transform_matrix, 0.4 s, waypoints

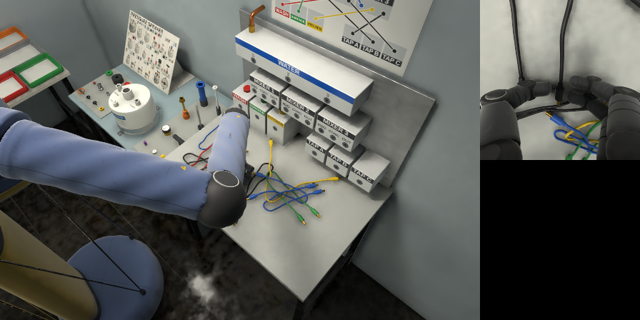R 669 -353 807, 1 -9 -100, 99 12 0, 27, tips 0 -26 158, 15 24 160, -15 24 160. Base. Camera 255 -969 1961, 35 49 -80, 76 -64 -6
matrix: -0.122 0.992 0.013 0.669 0.988 0.123 -0.090 -0.353 -0.091 0.002 -0.996 0.807; gripper: 0.027; thumb: 0.000 -0.026 0.158; index: 0.015 0.024 0.160; middle: -0.015 0.024 0.160
base: 0.000 0.000 0.000

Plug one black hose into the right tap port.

matrix: -0.123 0.992 0.006 0.668 0.989 0.123 -0.083 -0.353 -0.083 -0.005 -0.997 0.803; index: 0.015 0.024 0.161
